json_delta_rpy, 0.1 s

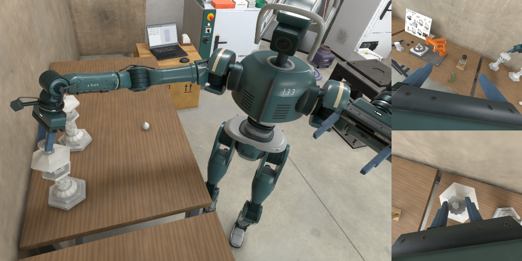R 597 -590 1142, 39 -12 -91, -30 -95 -1, 39. L 435 199 1386, 74 -45 -50, -52 -85 0, 110. Base. Camera 925 25 1770, -69 -24 -69, -41 91 10

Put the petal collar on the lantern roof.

{"right": {"position": {"x": 0.1, "y": 0.0, "z": -2.4}, "grip": 0.00}}
